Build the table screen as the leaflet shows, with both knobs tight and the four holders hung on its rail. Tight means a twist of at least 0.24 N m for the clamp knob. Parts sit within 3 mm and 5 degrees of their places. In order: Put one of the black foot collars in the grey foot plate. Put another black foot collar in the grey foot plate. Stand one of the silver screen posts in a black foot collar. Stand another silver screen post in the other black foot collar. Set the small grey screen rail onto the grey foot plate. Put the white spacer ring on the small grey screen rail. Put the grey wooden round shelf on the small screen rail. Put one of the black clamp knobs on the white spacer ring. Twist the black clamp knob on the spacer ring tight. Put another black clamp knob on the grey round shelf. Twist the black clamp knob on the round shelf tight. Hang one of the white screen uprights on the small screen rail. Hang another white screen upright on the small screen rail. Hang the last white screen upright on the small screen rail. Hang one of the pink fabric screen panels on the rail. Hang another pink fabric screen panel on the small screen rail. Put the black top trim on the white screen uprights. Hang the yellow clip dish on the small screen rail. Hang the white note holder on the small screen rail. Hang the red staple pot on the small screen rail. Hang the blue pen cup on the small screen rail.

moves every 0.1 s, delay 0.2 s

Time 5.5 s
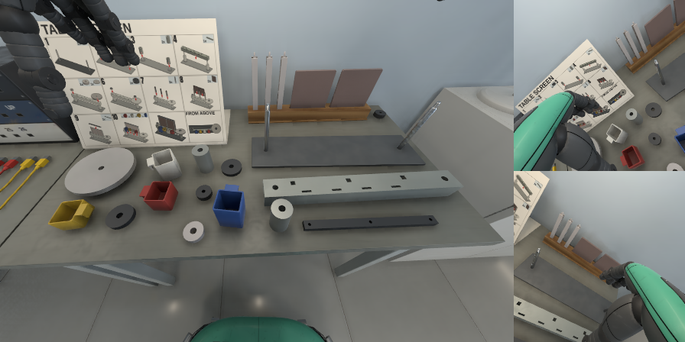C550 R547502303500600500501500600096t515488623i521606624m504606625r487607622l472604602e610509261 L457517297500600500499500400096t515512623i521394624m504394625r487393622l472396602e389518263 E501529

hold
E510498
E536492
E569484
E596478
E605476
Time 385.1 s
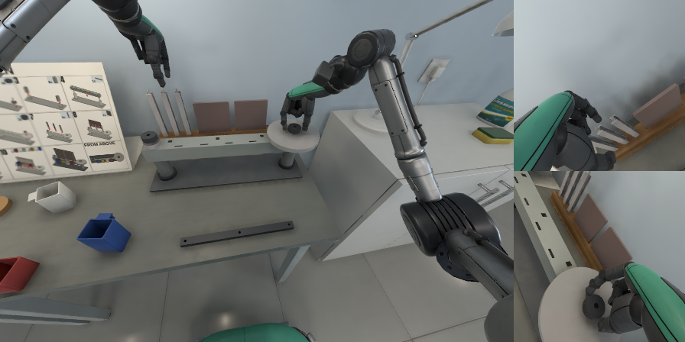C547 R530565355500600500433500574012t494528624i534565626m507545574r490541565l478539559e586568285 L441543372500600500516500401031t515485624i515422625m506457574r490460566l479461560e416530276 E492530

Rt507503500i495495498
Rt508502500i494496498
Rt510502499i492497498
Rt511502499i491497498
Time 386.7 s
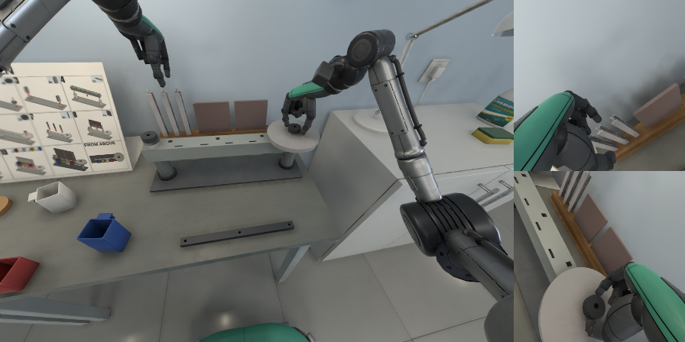C547 R530565355500600500433500574025t513519625i517573626m507545574r490541565l478539559e586568285 L441543372500600500516500401031t515485624i515422625m506457574r490460566l479461560e416530276 E492530

Rt502510500i499491499
Rt507510500i494491498
Rt508506501i494493499
Rt508504500
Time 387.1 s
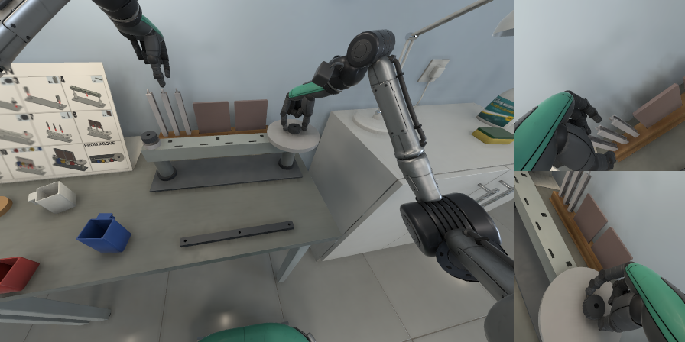C547 R530565355500600500433500574008t496531624i534563625m507545574r490541565l478539559e586568285 L441543372500600500516500401031t515485624i515422625m506457574r490460566l479461560e416530276 E492530

Rt509503500i495494498
Rt510503500i493495498
Rt511502499i492496498
Rt512503499i491496498
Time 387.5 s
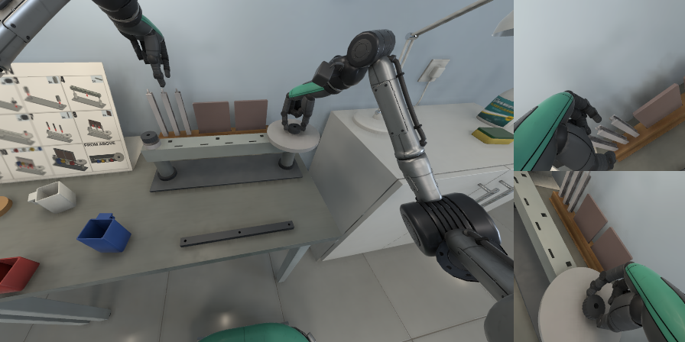C547 R530565355500600500433500574007t498531625i532563626m507545574r490541565l478539559e586568285 L441543372500600500516500401031t515485624i515422625m506457574r490460566l479461560e416530276 E492530

Rt513504498i491495498
Rt512505498i492494498
Rt511506498i494493498
Rt506498500i496501500
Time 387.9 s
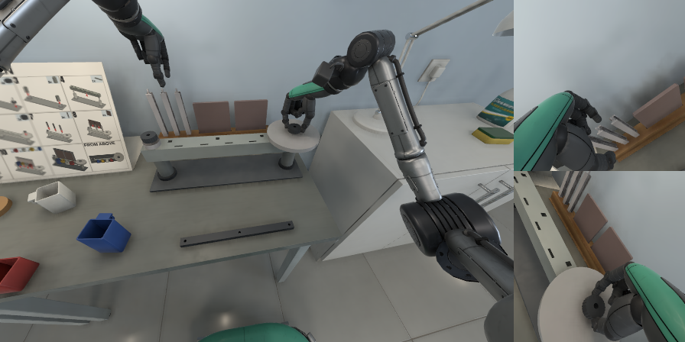C547 R530565355500600500433500574014t506527624i523567626m507545574r490541565l478539559e586568285 L441543372500600500516500401031t515485624i515422625m506457574r490460566l479461560e416530276 E492530

Rt504496500i498504500
Rt503495500i499506500
Rt499496500i502504500
Rt490499500i510501500
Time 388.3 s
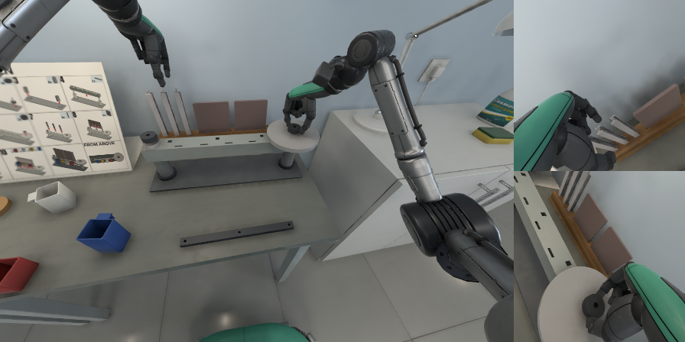C547 R530565355500600500433500574019t514523624i514569626m507545574r490541565l478539559e586568285 L441543371500600500516500401031t515485624i515422625m506457574r490460566l479461560e416530276 E492530

Rt482505500i516495500
Rt481509500i517491500
Rt489510500i510491500
Rt499510500i502491499
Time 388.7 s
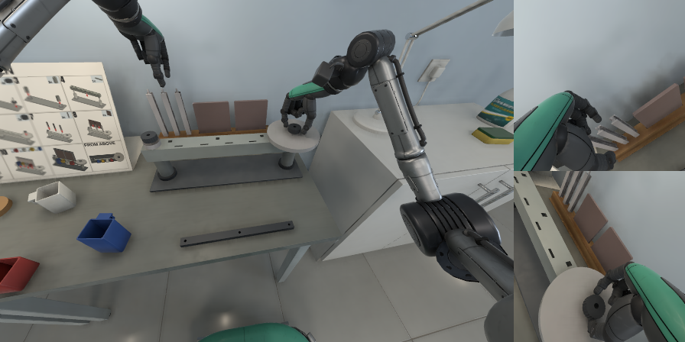C547 R530565355500600500433500574023t505520624i524572626m507545574r490541565l478539559e586568285 L441543372500600500516500401031t515485624i515422625m506457574r490460566l479461560e416530276 E492530

Rt506510500i496491499
Rt507509500i494491498
Rt507504500i494493498
Rt508503500i495494498
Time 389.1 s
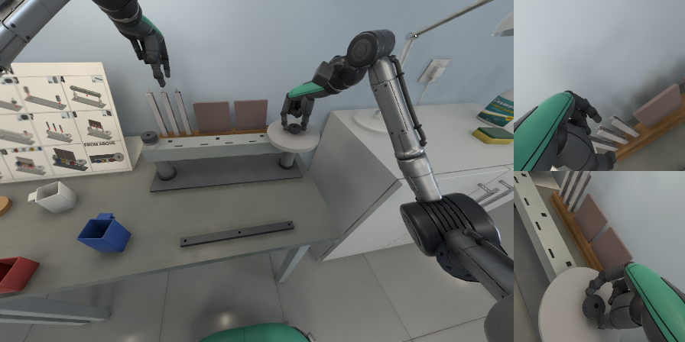C547 R530565355500600500433500574007t497532625i533562626m507545574r490541565l478539559e586568285 L441543372500600500516500401031t515485624i515422625m506457574r490460566l479461560e416530276 E492530

Rt509502500i493495498
Rt510502499i492496498
Rt511503499i491496498
Rt512504499i491495498
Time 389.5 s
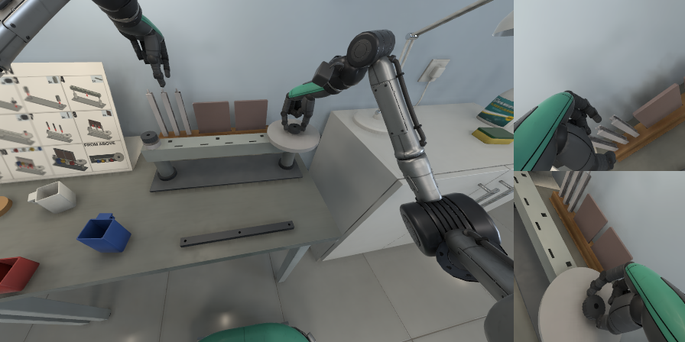C547 R530565355500600500433500574008t499531624i531563626m507545574r490541565l478539559e586568285 L441543372500600500516500401031t515485624i515422625m506457574r490460566l479461560e416530276 E492530

Rt512505498i492494498
Rt511506498i493493498
R500499499t509508498
Rt504498500i497502500
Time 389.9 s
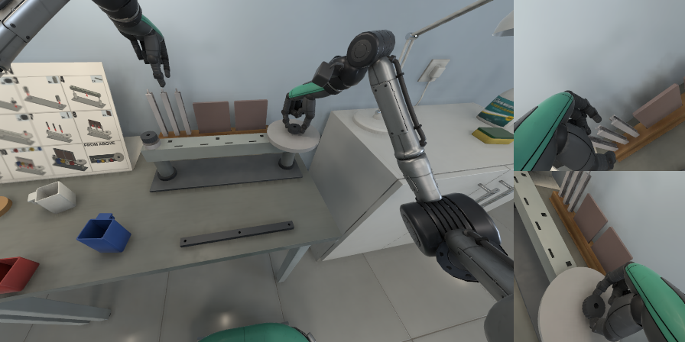C547 R530565355500600500433500574016t509525625i519568626m507545574r490541565l478539559e586568285 L441543372500600500516500401031t515485624i515422625m506457574r490460566l479461560e416530276 E492530

Rt502495500i499506500
Rt500495500
Rt493497500i506503500
Rt485502500i515497500
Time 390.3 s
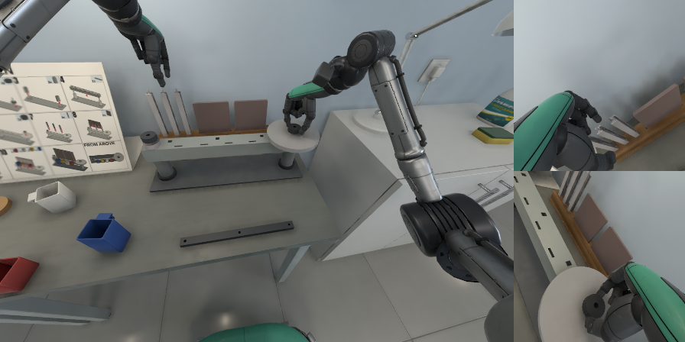C547 R530565355500600500433500574021t516522624i514571626m507545574r490541565l478539559e586568285 L441543371500600500516500401031t515485624i515422625m506457574r490460566l479461560e416530276 E492530

Rt481508500i519492500
Rt485510499i513491500
Rt494510500i504491500
Rt503510500i497491499
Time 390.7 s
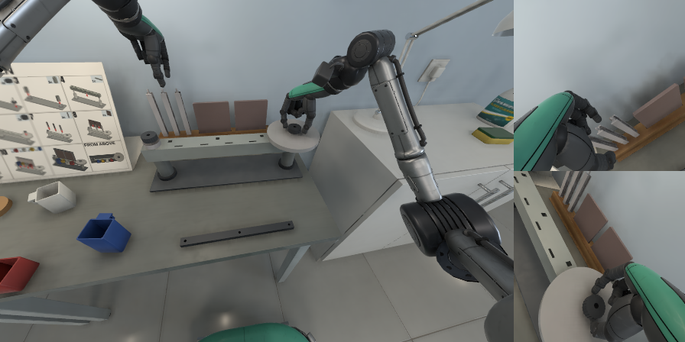C547 R530565355500600500433500574023t505520625i525572626m507545574r490541565l478539559e586568285 L441543372500600500516500401031t515485624i515422625m506457574r490460566l479461560e416530276 E492530

Rt508510500i495490498
Rt508505501i495493499
hold
Ri495495498
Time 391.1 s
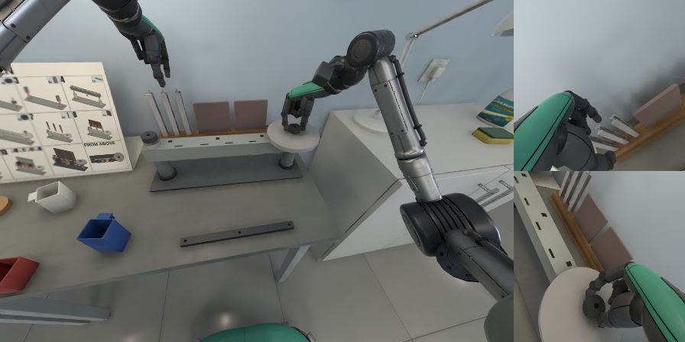C547 R530565355500600500433500574005t497533624i533561626m507545574r490541565l478539559e586568285 L441543372500600500516500401031t515485624i515422625m506457574r490460566l479461560e416530276 E492530

Rt507503500i495495498
Rt508503500i495496498
Rt508503499i495496498
Rt508503499i495495498
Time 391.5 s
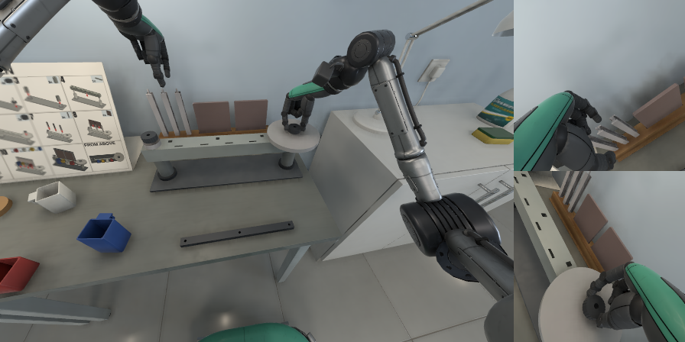C547 R530565355500600500433500574007t499532625i530562626m507545574r490541565l478539559e586568285 L441543372500600500516500401031t515485624i515422625m506457574r490460566l479461560e416530276 E492530

Rt508504499i495495498
hold
Rt501498500i499502500
Rt499496500i502504500
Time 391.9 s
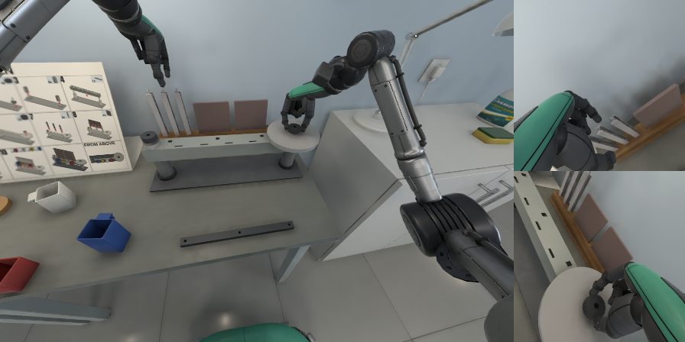C547 R530565355500600500433500574012t503528624i526565626m507545574r490541565l478539559e586568285 L441543372500600500516500401031t515485624i515422625m506457574r490460566l479461560e416530276 E492530

Rt498495500i503504500
Rt496497500i503502500
Rt494501500i505499500
Rt493504500i506496500
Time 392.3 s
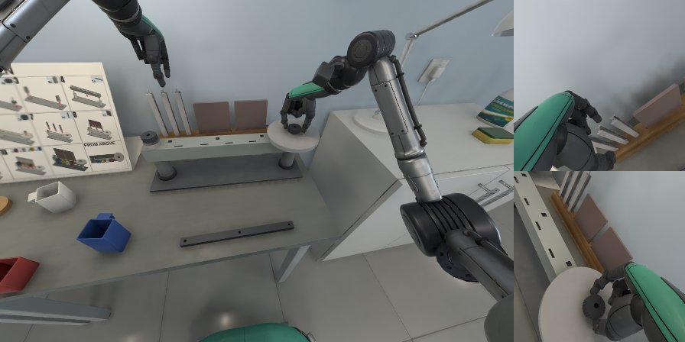C547 R530565355500600500433500574018t503524624i527569626m507545574r490541565l478539559e586568285 L441543372500600500516500401031t515485624i515422625m506457574r490460566l479461560e416530276 E492530

Rt494506499i505495500
Rt498506500i502494500
Rt503507500i498493499
Rt507509500i495491498
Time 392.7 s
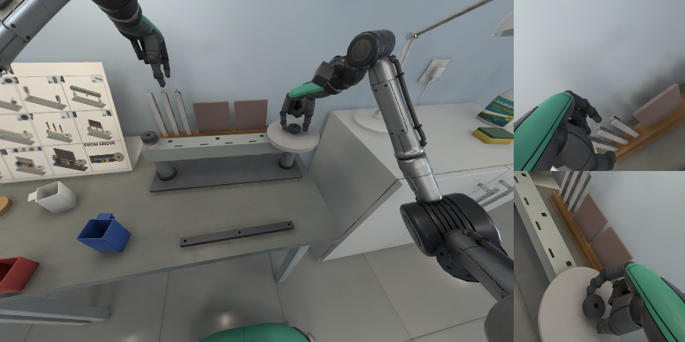C547 R530565355500600500433500574014t494526624i534566626m507545574r490541565l478539559e586568285 L441543372500600500516500401031t515485624i515422625m506457574r490460566l479461560e416530276 E492530

Rt508509500i494491498
Rt507504501i495493499
hold
hold
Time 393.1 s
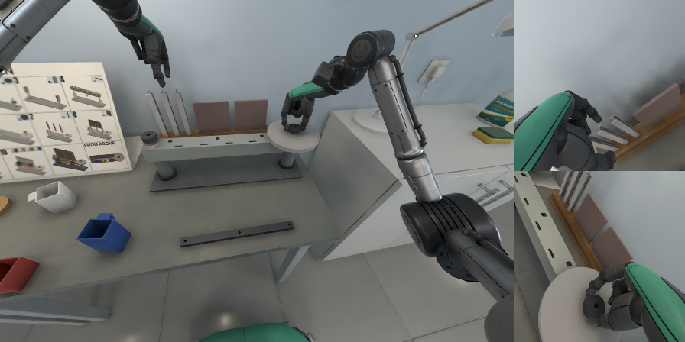C547 R530565355500600500433500574006t497533624i533562626m507545574r490541565l478539559e586568285 L441543372500600500516500401031t515485624i515422625m506457574r490460566l479461560e416530276 E492530

Ri495494498
Rt507504500
hold
Rt507504500
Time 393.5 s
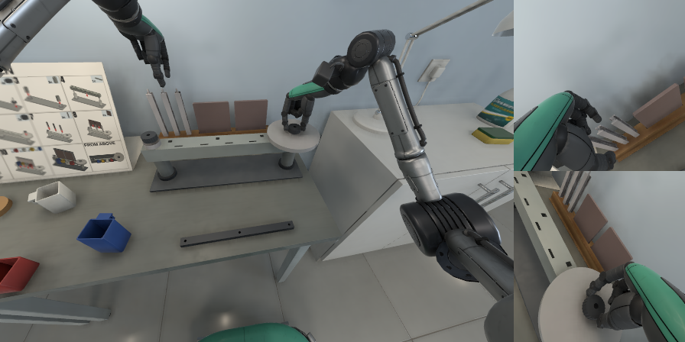C547 R530565355500600500433500574007t498532625i531563626m507545574r490541565l478539559e586568285 L441543372500600500516500401031t515485624i515422625m506457574r490460566l479461560e416530276 E492530

hold
Ri496493498
Rt503503500i498495498
Rt498499500i501500499
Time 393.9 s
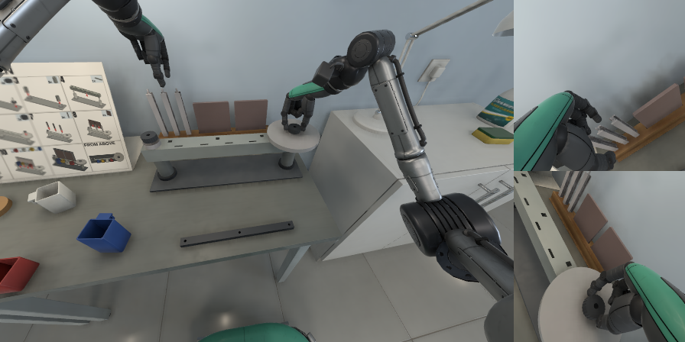C547 R530565355500600500433500574008t499531624i531564626m507545574r490541565l478539559e586568285 L441543372500600500516500401031t515485624i515422625m506457574r490460566l479461560e416530276 E492530

Rt496496500i503502500
Rt499494500i501504500
Rt506492500i495506500
Rt513492500i488507500
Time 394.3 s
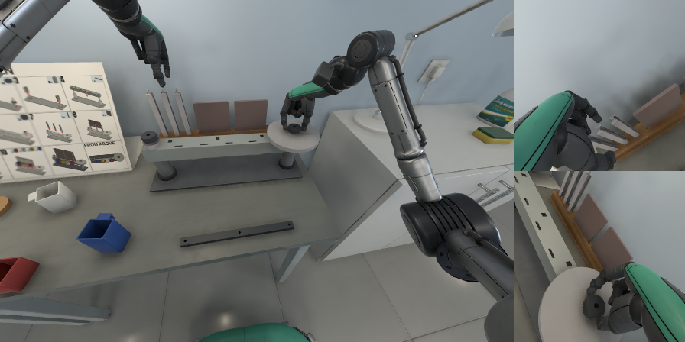C547 R530565355500600500433500574010t497529624i532565626m507545574r490541565l478539559e586568285 L441543372500600500516500401031t515485624i515422625m506457574r490460566l479461560e416530276 E492530

Rt515493500i485506500
Rt498501500i501499500
Rt502500500i498501500m500499500
Rt506499500i495501500r500499501
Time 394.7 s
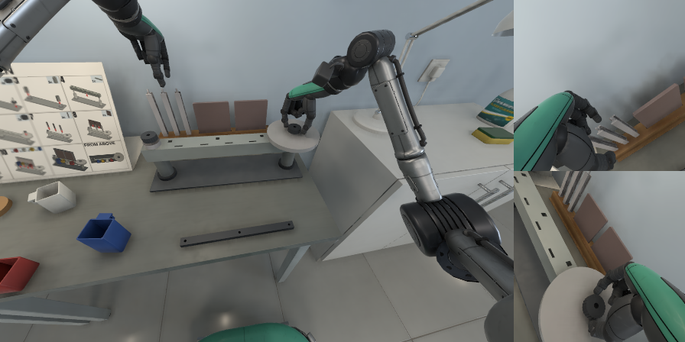C547 R530565355500600500433500574024t510520625i519573626m507545574r490541565l478539559e586568285 L441543372500600500516500401031t515485624i515422625m506457574r490460566l479461560e416530276 E492530

Ri492502499
hold
Rt502507500i499496500
Ri499496500
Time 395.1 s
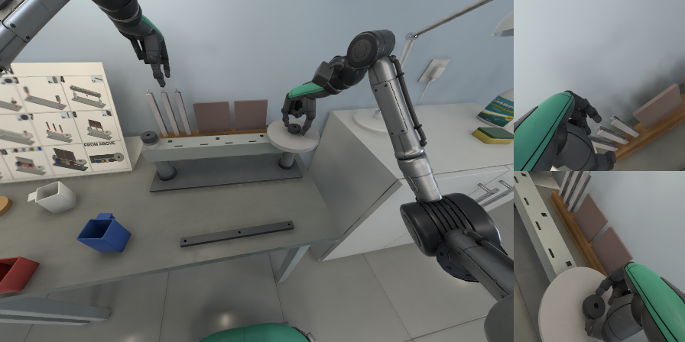C547 R530565355500600500433500574024t513520625i517574626m507544574r490540566l478539559e586568285 L441543372500600500516500401031t515485624i515422625m506457574r490460566l479461560e416530276 E492530

Rt500507499i499496500
Rt500501499i500495500
Rt500505499i500496500r500500499
Rt501510498i501493498m500500498r500500497l501500498
Rt501511498m500500497
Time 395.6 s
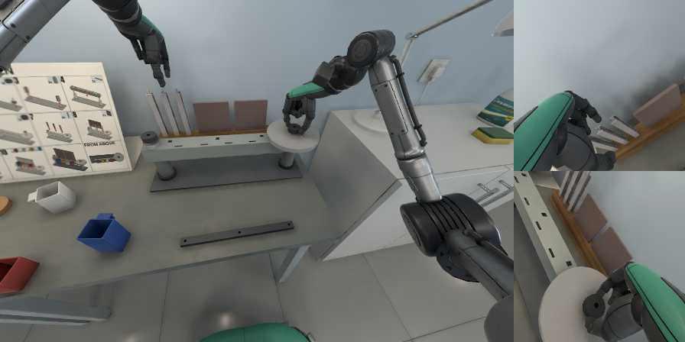C547 R530565355500600500433500574019t515523625i515570626m507544574r490540566l478539559e586568285 L441543372500600500516500401031t515485624i515422625m506457574r490460566l479461560e416530276 E492530

Rt501511498i501493498m500500497r500500497l501500497
Rm500500497r500500497
Rm500500497r500500497l500500498
Rm500500497r500500497l500500498
hold
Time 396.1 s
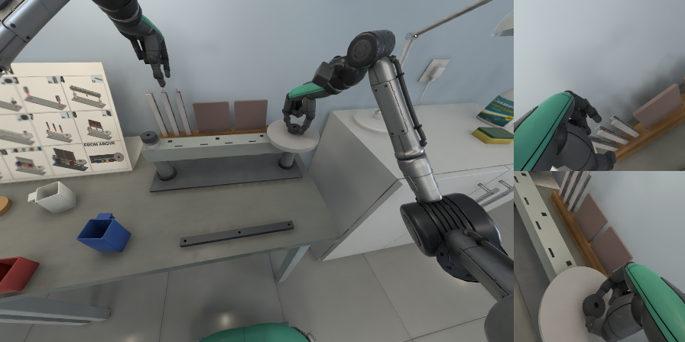C547 R530565355500600500433500574018t515524625i515570625m507544570r490540562l479540556e586568285 L441543372500600500516500401031t515485624i515422625m506457574r490460566l479461560e416530276 E492530

Rm500500497r500501498l500501498
hold
hold
Rm500500499r499501499l500501499
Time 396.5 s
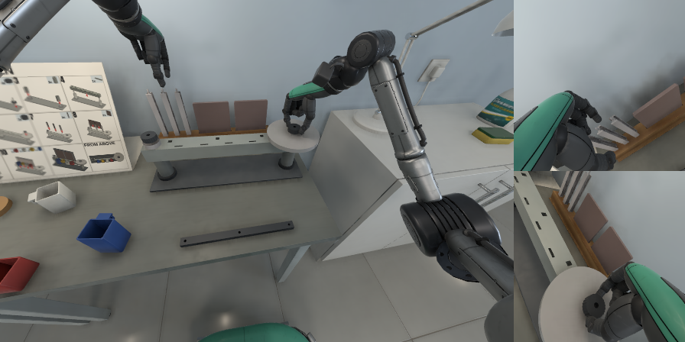C547 R530565355500600500433500574018t515524625i515570625m507544566r491540559l479540554e586568285 L441543372500600500516500401031t515485624i515422625m506457574r490460566l479461560e416530276 E492530

hold
hold
Rr500501499
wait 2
Rt501506499i501495499m500500501r500500501l500500501
Rt500497500i500503500m500500502r500499502
Rt499495500i501505500m500500503r500499503l500499502
Rt494497500i506503500m500500503l501499502
Rt487502500i513499500r500500502l501500502
Rt482507500i516493500m500500502r500500502
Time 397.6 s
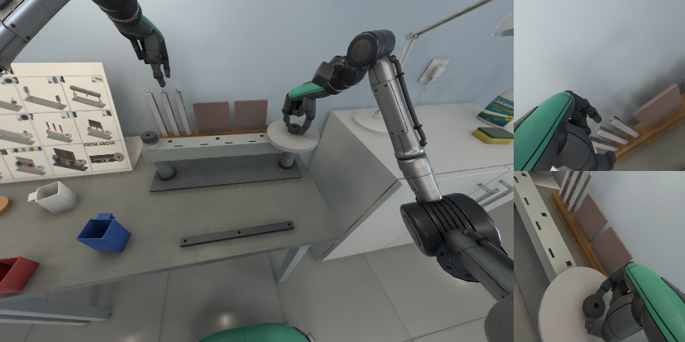C547 R530565355500600500433500574022t514521625i515572625m507544567r490541559l478541554e586568285 L441543372500600500516500401031t515485624i515422625m506457574r490460566l479461560e416530276 E492530

Rt485509499i513492500l500500501
Rt494509499i505491499m500500502l500500501
Rt503510500i498491499r500500501
Rt508510500i495490498l500500501
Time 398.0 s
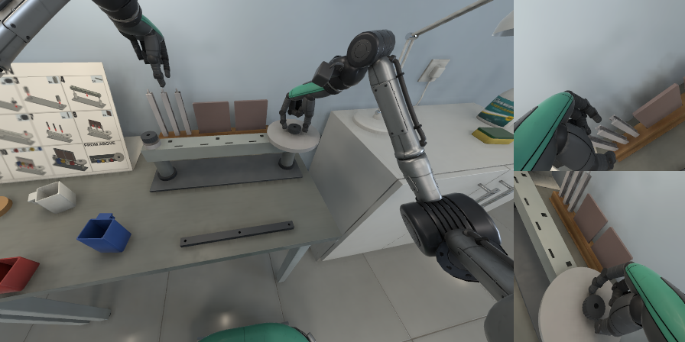C547 R530565355500600500433500574015t496525625i533568625m507544569r490541562l479541556e586568285 L441543372500600500516500401031t515485624i515422625m506457574r490460566l479461560e416530276 E492530

Rt508506501i495493499r500500501
Rt508504501i495494499m500500501
Rt509503500i494495498r500500501l500500501
Rt510503500i493496498
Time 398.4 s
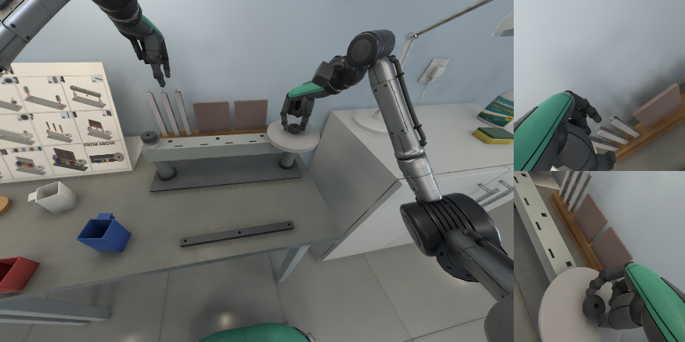C547 R530565355500600500433500574005t497533624i533562625m507544571r490541563l479541557e586568285 L441543372500600500516500401031t515485624i515422625m506457574r490460566l479461560e416530276 E492530

Rt511502499i491496498
Rt512503499i491496498
Rt512504498i491495498
Rt512506498i492494498
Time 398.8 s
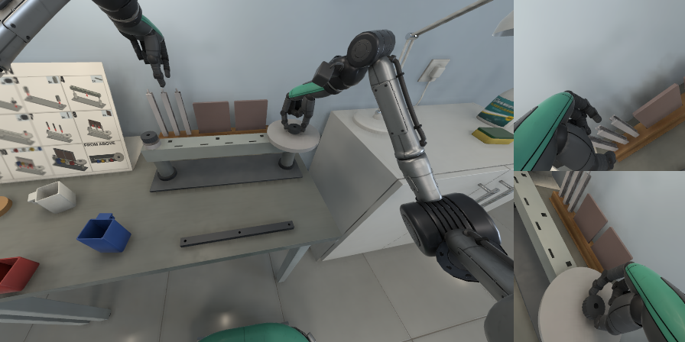C547 R530565355500600500433500574010t502530625i528565625m507544572r490541564l478541558e586568285 L441543372500600500516500401031t515485624i515422625m506457574r490460566l479461560e416530276 E492530

Rt510507498
Rt506499500i497501500
Rt503497500i498504500
Rt503495500i499506500
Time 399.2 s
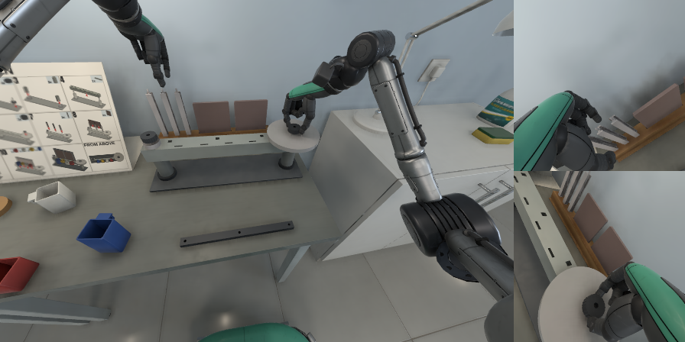C547 R530565355500600500433500574016t513525625i516568625m507544572r490541564l478541558e586568285 L441543372500600500516500401031t515485624i515422625m506457574r490460566l479461560e416530276 E492530

Rt497496500i502504500
Rt489499500i510500500
Rt482505500i517495500
Rt482510499i517491500
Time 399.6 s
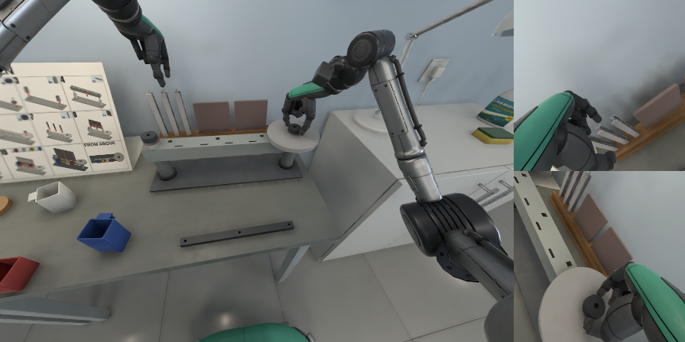C547 R530565355500600500433500574024t516520625i515574625m507544572r490541564l478541558e586568285 L441543372500600500516500401031t515485624i515422625m506457574r490460566l479461560e416530276 E492530

Rt490510499i510491500
Rt499510500i501491499
Rt505510500i495491498
Rt507509500i494491498
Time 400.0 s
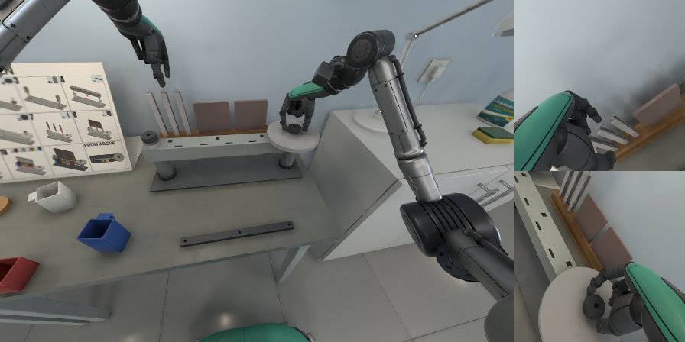C547 R530565355500600500433500574012t495528624i534566625m507544572r490541564l478541558e586568285 L441543372500600500516500401031t515485624i515422625m506457574r490460566l479461560e416530276 E492530

Rt507504501i495495499
Rt508503500i495496499
Rt509502500i494496499
Rt511502499i493497498
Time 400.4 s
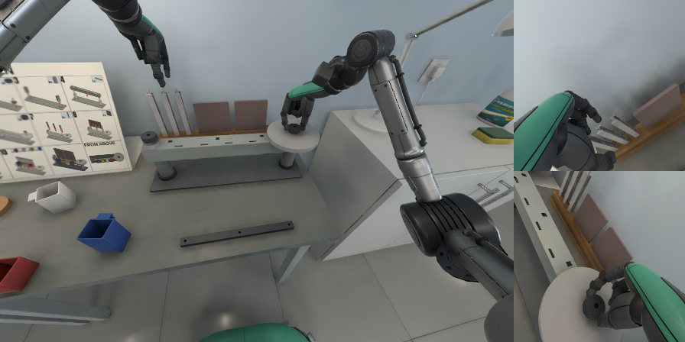C547 R530565355500600500433500574005t498533625i532562625m507544572r490541564l478541558e586568285 L441543372500600500516500401031t515485624i515422625m506457574r490460566l479461560e416530276 E492530

Rt512503499i492497498
Rt512504499i491496498
Rt512506498i491495498
Rt511507498i493494498
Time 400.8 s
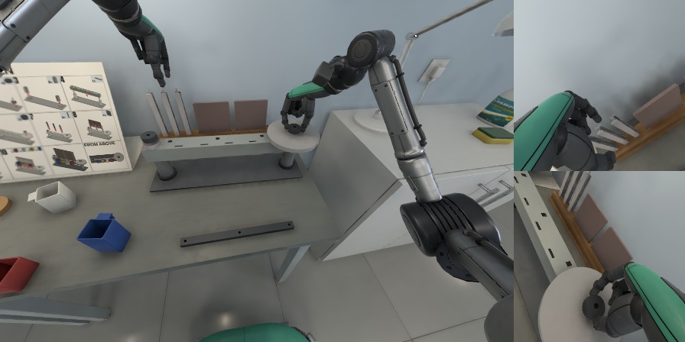C547 R530565355500600500433500574012t504528625i525566625m507544572r490541564l478541558e586568285 L441543372500600500516500401031t515485624i515422625m506457574r490460566l479461560e416530276 E492530

Rt509508498
Rt504498500i498503501
Rt503496500i499506501
Rt500496500i500506500
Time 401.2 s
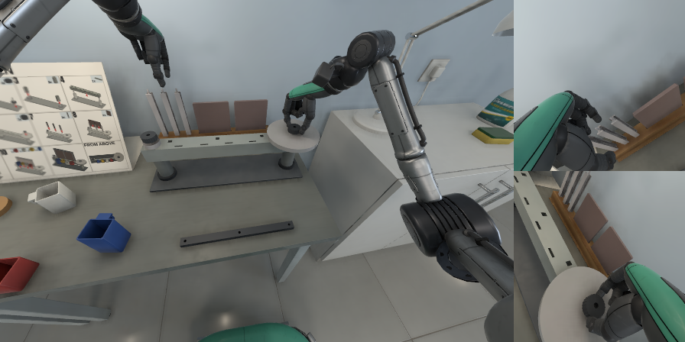C547 R530565355500600500433500574017t513524625i515568625m507544572r490541564l478541558e586568285 L441543372500600500516500401031t515485624i515422625m506457574r490460566l479461560e416530276 E492530

Rt492498500i507503500
Rt484503500i515497500
Rt481508500i518492500
Rt486510499i512491499
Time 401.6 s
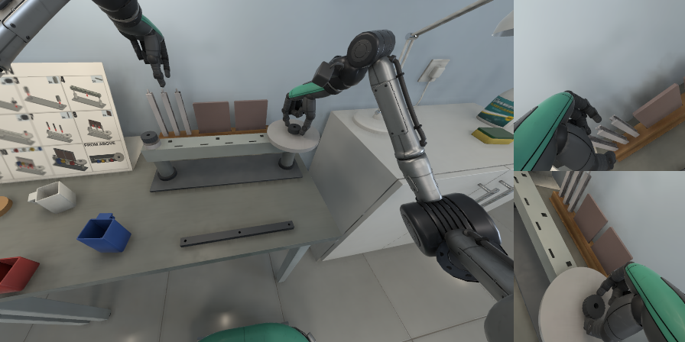C547 R530565355500600500433500574024t514520625i516574625m507544572r490541564l478541558e586568285 L441543372500600500516500401031t515485624i515422625m506457574r490460566l479461560e416530276 E492530

R500500499t495510499i504491499
Rt504510500i497491499
Rt508509500i495491498
Rt508505501i495494499
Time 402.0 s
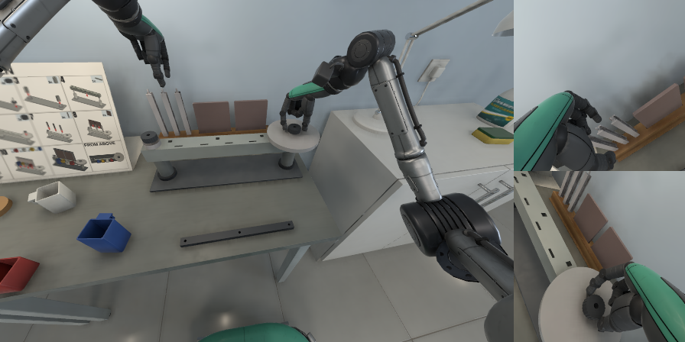C547 R530565355500600500433500574010t495529624i534564625m507544572r490541564l478541558e586568285 L441543372500600500516500401031t515485624i515422625m506457574r490460566l479461560e416530276 E492530

Rt507504500
Rt508503500i494496498
Rt510502500i493497498
Rt512502499i491497498
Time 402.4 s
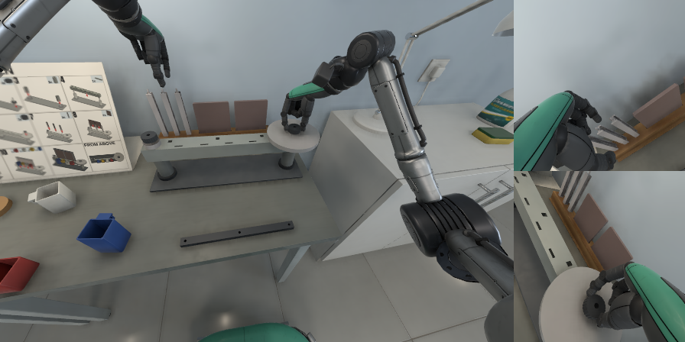C547 R530565354500600500433500574005t498533625i532562625m507544572r490541564l478541558e586568285 L441543372500600500516500401031t515485624i515422625m506457574r490460566l479461560e416530276 E492530

Rt513503499i491496498
Rt513505498i491495498
Rt513507498i493494498
hold
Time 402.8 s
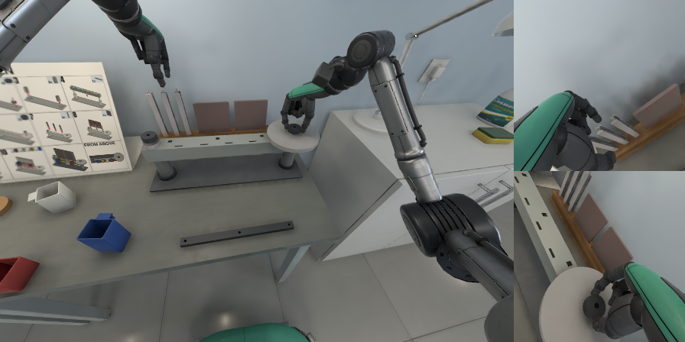C547 R530565354500600500433500574014t505526625i523567625m507544572r490541564l478541558e586568285 L441543372500600500516500401031t515485624i515422625m506457574r490460566l479461560e416530276 E492530

Rt506500500i498502500
Rt503497500i498505500
Rt503496500i499505500
Rt496497500i503503500
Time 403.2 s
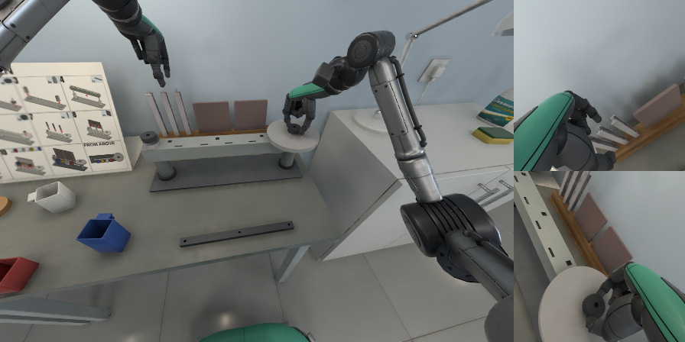C547 R530565355500600500433500574018t514524625i515569625m507544572r490541564l478541558e586568285 L441543371500600500516500401031t515485624i515422625m506457574r490460566l479461560e416530276 E492530

R500500500t487501500i512499500
Rt481506500i518494500
Rt483509499i516491500
Rt492510499i508491500
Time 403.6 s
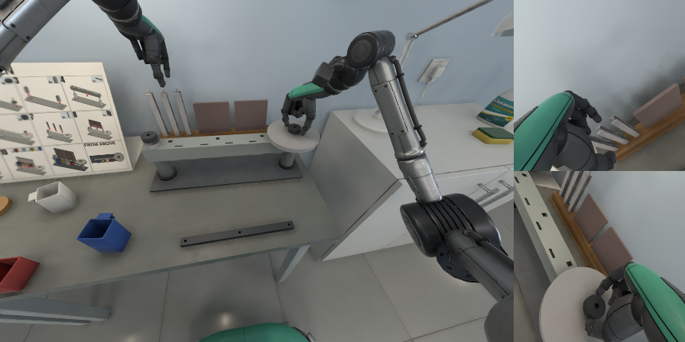C547 R530565354500600500433500574024t510520625i519573625m507544572r490541564l478541558e586568285 L441543372500600500516500401031t515485624i515422625m506457574r490460566l479461560e416530276 E492530

Rt501510500i499491499
Rt507510500i495491498
Rt508506501i494493499
Rt508505500
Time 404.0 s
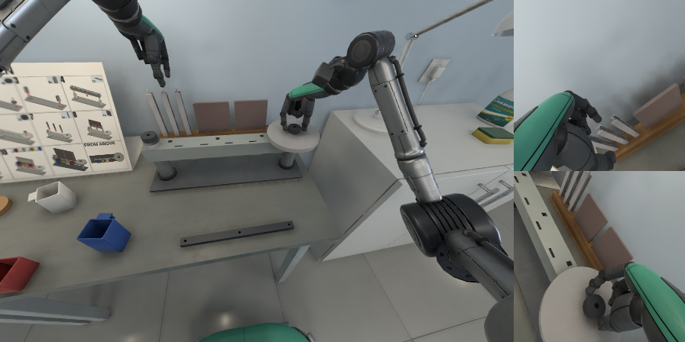C547 R530565354500600500433500574008t496531624i534563625m507544572r490541564l478541558e586568285 L441543372500600500516500401031t515485624i515422625m506457574r490460566l479461560e416530276 E492530

Rt508504500i494495498
Rt509503500i493495498
Rt511503499i492496497
Rt512503499i491496498
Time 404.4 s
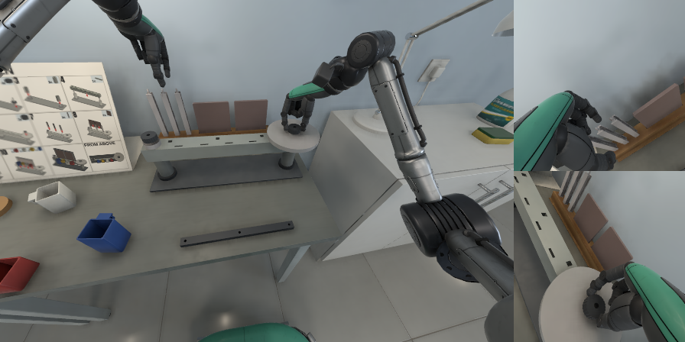C547 R530565355500600500433500574007t499531625i531563626m507544572r490541564l478541558e586568285 L441543372500600500516500401031t515485624i515422625m506457574r490460566l479461560e416530276 E492530

Rt513504499i491495498
Rt513505498i492494498
Rt512507498i495493498
Rt507499500i496501500
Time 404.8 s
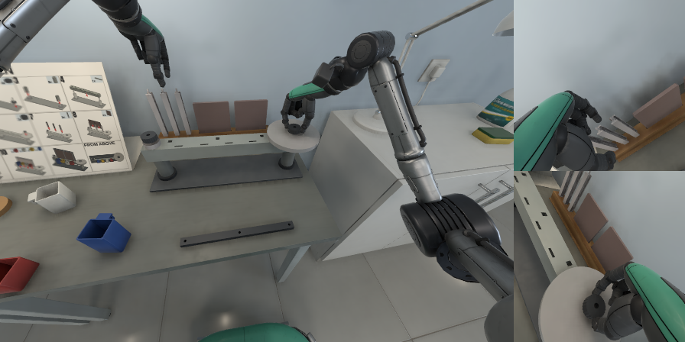C547 R530565355500600500433500574014t507526625i521568625m507544572r490541564l478541558e586568285 L441543372500600500516500401031t515485624i515422625m506457574r490460566l479461560e416530276 E492530

Rt504497500i498503500
Rt503495500i499505500
Rt500496500i501504500
Rt491499500i508501500
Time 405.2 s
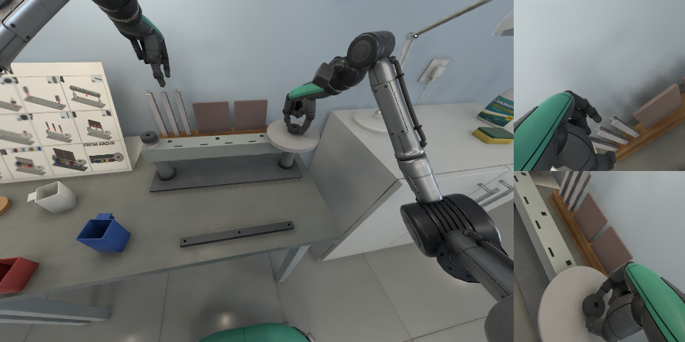C547 R530565355500600500433500574019t514523625i514570625m507544572r490541564l478541558e586568285 L441543371500600500516500401031t515485624i515422625m506457574r490460566l479461560e416530276 E492530

Rt483504500i516496500
Rt481509500i518492500
Rt488510499i511491500
Rt498510500i503491500
